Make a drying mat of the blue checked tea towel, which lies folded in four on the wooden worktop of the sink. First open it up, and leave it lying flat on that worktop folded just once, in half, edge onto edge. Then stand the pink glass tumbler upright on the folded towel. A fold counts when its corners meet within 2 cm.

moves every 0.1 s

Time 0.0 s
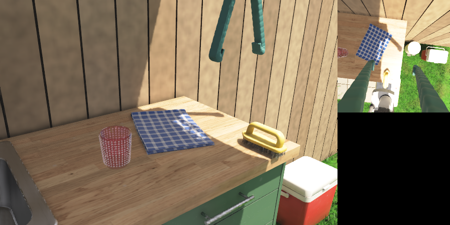C522 R561556521500600500580500559190e628478415

R500500500500500500470
R496503499500498500500
R490508498500494500500
R482516497500489500500
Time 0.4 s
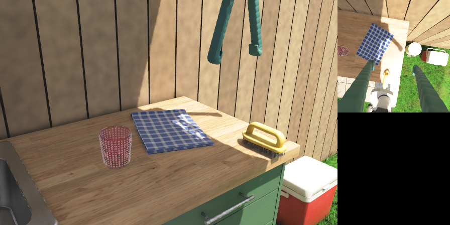C522 R558558521500600500577500564187e627478415

R474523496500485500500
R465530496500480501500
R459535494500477501500
R456538494500475501500
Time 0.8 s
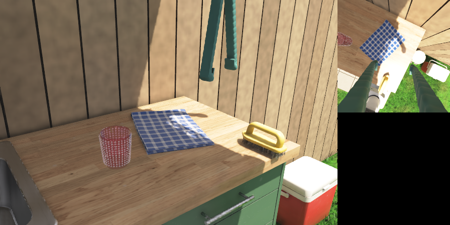C522 R545570519501600500558500582160e621480417

R455538493500474501500
R455539494500474502500
R455539494500474502500
R457538494500474502500
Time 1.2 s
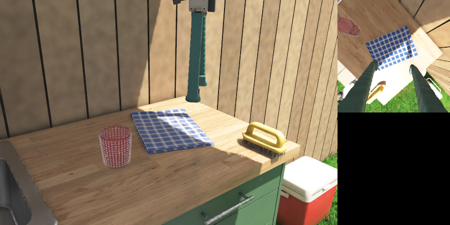C522 R524588516502600500518500598160e611483421

R459539494500474502500
R465535495500477502500
R471533496500482502500
R477532497500486502500
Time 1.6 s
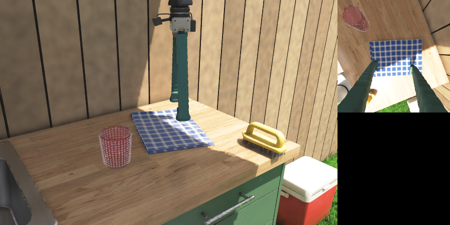C522 R509603513502600500487500599160e601487424

R481532498500489502500
R486528498500491502500
R490521498500493502500
R494512499500495501500
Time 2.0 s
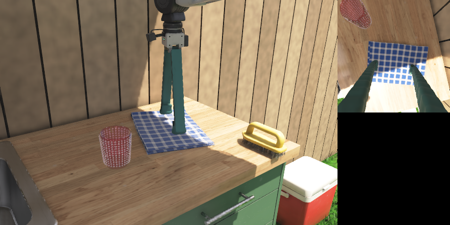C522 R504614512501600500475500597160e597489426

hold
hold
hold
R500500500
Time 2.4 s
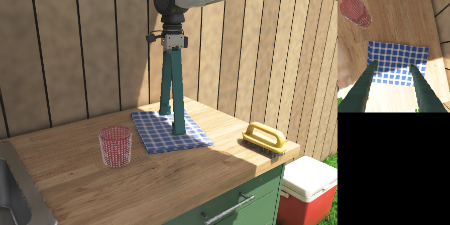C522 R504614512500600500474500596160e597490426

R500502500
R500504500
R500505500
R500505500
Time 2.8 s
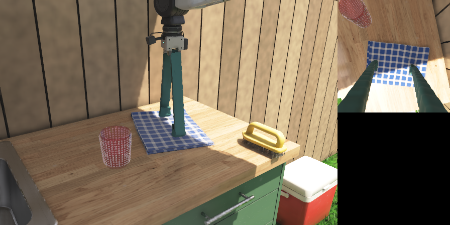C522 R504616512500600500474500596160e597490427

R500505500
R500505500
R500504500
R500504500
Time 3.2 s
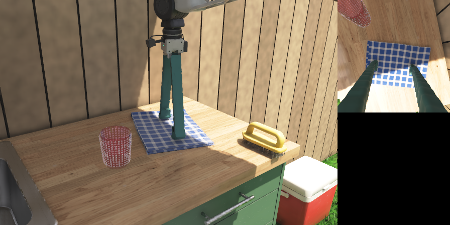C522 R504618512500600500474500596160e596490427

R500505500
R500506500
R500505500
R500505500
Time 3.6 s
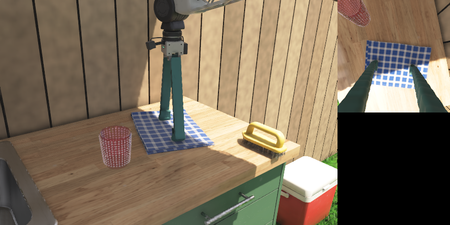C522 R504620512500600500474500596160e596490427

R500500500
hold
hold
hold
hold
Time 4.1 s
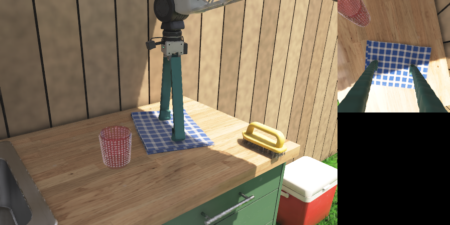C522 R504620512500600500474500596160e596490427

hold
R499501500500502500500
R496501501500505500500
R493501502500509500500
R489502503500513501500
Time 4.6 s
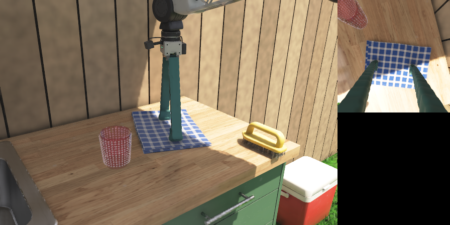C522 R502620513500600500480500598160e595491427

R487501504500517501500
R485501505500519500500
R484502505500519500500
R484502505500519500500
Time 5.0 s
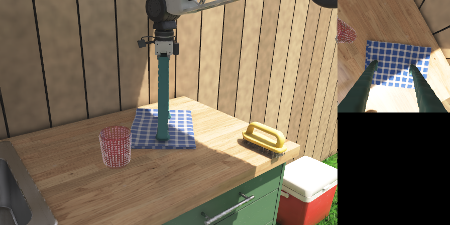C522 R496620514500600500506500600160e591493430

R484502505500520500500
R484502505500520501500
R484502505500520501500
R484502506500520500500
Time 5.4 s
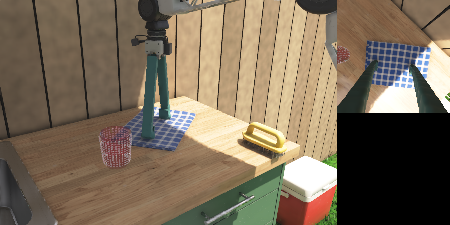C522 R491620516500600500530500595160e586496433

R484502506500520500500
R484502506500519501500
R484502506500519501500
R484502506500520500500
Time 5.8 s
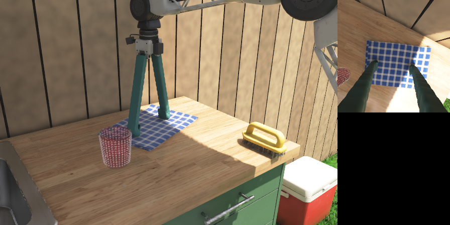C522 R483620518500600500559500581160e581500436

R485502506500519500500
R487502506500518501500
R489502505500515501500
R492502504500511500500
